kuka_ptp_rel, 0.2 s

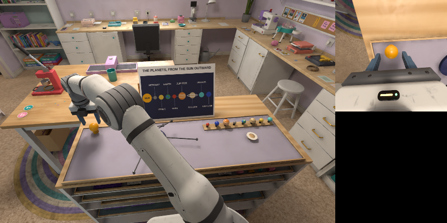R joints -40 54 56 0 70 -141, 599 456 84, 0 -1 -100, 2 -100 1, 62. Torso joints 520. Base. Camera 6 140 658, 73 -8 -67, -11 -99 0

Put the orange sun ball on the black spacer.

PTP_REL {A1 -0.01, A2 0.33, A3 1.35, A4 0.00, A5 -1.68, A6 0.01}
GRIP(55.6)
